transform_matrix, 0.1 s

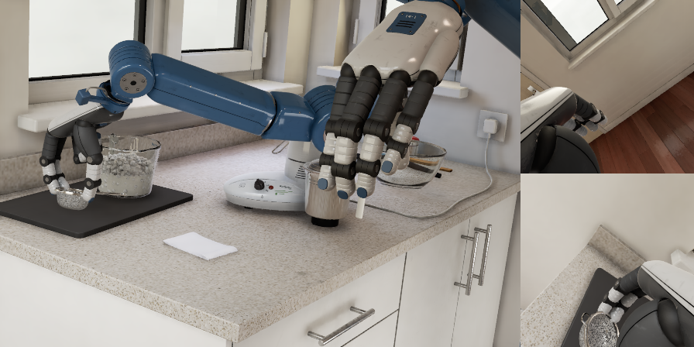R 589 -851 85, -1 2 -100, 0 -100 -2, 58, tips 22 26 176, 34 104 178, 9 106 178, -15 61 79, -31 59 72. L 827 -107 318, 0 0 -100, -100 0 0, 136, tips 21 15 175, 30 -148 177, 6 -149 178, -18 -150 173, -40 -147 146. Camera 1674 309 532, -81 -54 -24, -57 82 8
right matrix: 1.000 0.001 -0.006 0.589 0.002 -1.000 0.015 -0.851 -0.006 -0.015 -1.000 0.085; gripper: 0.058; thumb: 0.022 0.026 0.176; index: 0.034 0.104 0.178; middle: 0.009 0.106 0.178; ring: -0.015 0.061 0.079; little: -0.031 0.059 0.072
left matrix: -0.001 -1.000 -0.001 0.827 -1.000 0.001 0.002 -0.107 -0.002 0.001 -1.000 0.318; gripper: 0.136; thumb: 0.021 0.015 0.175; index: 0.030 -0.148 0.177; middle: 0.006 -0.149 0.178; ring: -0.018 -0.150 0.173; little: -0.040 -0.147 0.146

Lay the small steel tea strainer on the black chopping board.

right matrix: 1.000 -0.001 -0.002 0.576 -0.001 -1.000 0.004 -0.888 -0.002 -0.004 -1.000 0.082; gripper: 0.044; thumb: 0.022 0.038 0.175; index: 0.033 0.099 0.177; middle: 0.009 0.099 0.176; ring: -0.015 0.062 0.079; little: -0.031 0.059 0.073
